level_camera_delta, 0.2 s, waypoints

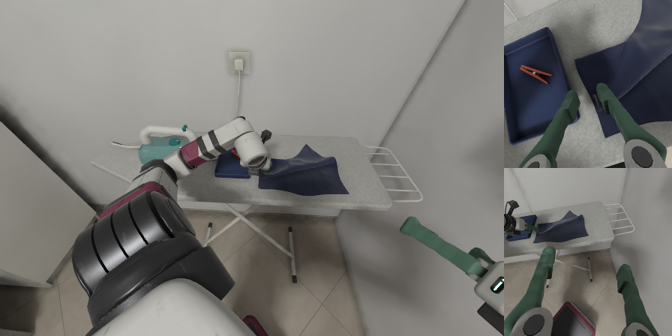R 298 290 127, 8 55 83, 90 31 -30, 100. L 24 469 480, 12 82 56, 98 -1 -20, 30. Camera 1386, 0 70 71, 100 0 0

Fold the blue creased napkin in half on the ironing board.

R500500500 L501487502501501500500
